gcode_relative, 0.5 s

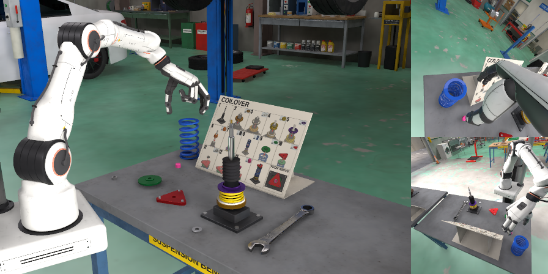R 664 362 940, 1 2 -100, 89 -46 0, 105, tips 21 3 177, 34 129 178, 9 130 178, -14 57 94, -30 55 84. Camera -114 -1214 1391, 46 83 -31, 87 -49 -2

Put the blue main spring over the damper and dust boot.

G91 G1 X36.0 Y51.1 Z-14.3 A-1.6 B1.2 C-2.5 S105.4
